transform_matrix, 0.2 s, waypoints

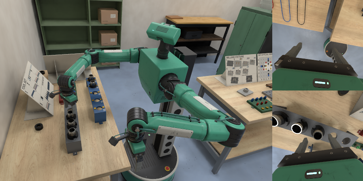R 665 8 171, -1 0 -100, 49 -87 -1, 74. L 437 548 306, 0 0 -100, 0 -100 0, 110. Base. Camera 640 980 960, -33 -76 -56, -94 34 9
right matrix: 0.870 0.493 -0.008 0.665 0.493 -0.870 0.005 0.008 -0.005 -0.008 -1.000 0.171; gripper: 0.074
left matrix: 1.000 0.001 -0.002 0.437 0.001 -1.000 -0.001 0.548 -0.002 0.001 -1.000 0.306; gripper: 0.110
base: 0.000 0.000 0.000

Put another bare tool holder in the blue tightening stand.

right matrix: 0.870 0.493 -0.006 0.666 0.493 -0.870 0.006 0.008 -0.002 -0.008 -1.000 0.168
left matrix: 1.000 0.001 -0.001 0.437 0.001 -1.000 0.000 0.548 -0.001 0.000 -1.000 0.306
